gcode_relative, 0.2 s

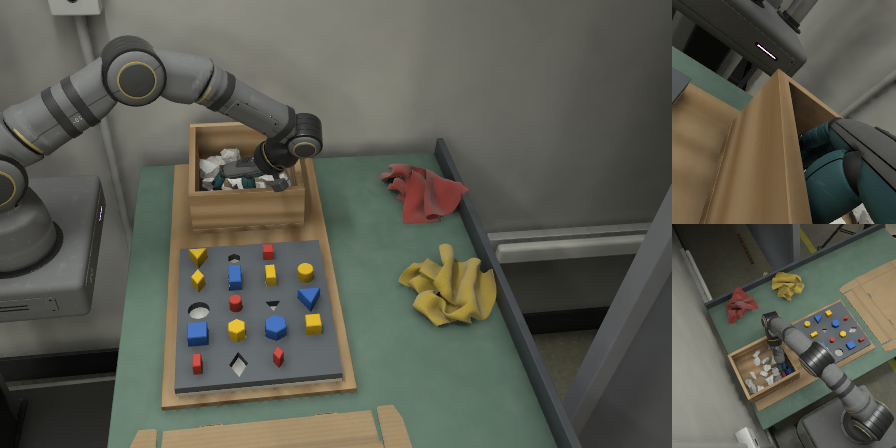R 419 138 54, -17 -1 -99, -90 41 15, 31, tips 12 17 105, 18 60 105, 3 60 105. Base. Camera 421 -851 897, 15 72 -67, 99 -16 5

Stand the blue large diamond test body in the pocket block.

G91 G1 X0.4 Y-0.7 Z-2.2 A0.0 B0.0 C0.0 S32.6
M100 (thumb) 1.0 0.4 -0.3
